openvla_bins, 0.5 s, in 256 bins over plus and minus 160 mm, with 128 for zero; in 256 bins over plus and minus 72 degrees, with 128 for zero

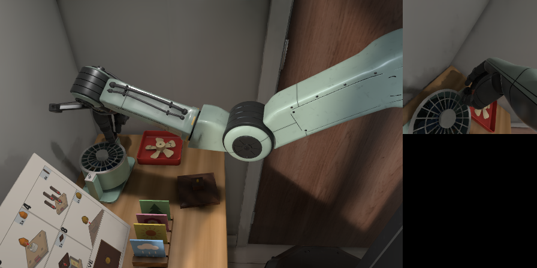R -258 -3 867, 0 76 65, -8 -65 76, 27, tips 20 33 149, 31 79 150, 8 79 150, -13 48 79. Base. Camera 1426, 0 -76 -65

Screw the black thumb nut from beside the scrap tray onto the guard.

128 128 128 128 103 106 60 128 128 128 128 128 128 128 128 128 128 128 128 128 128 128
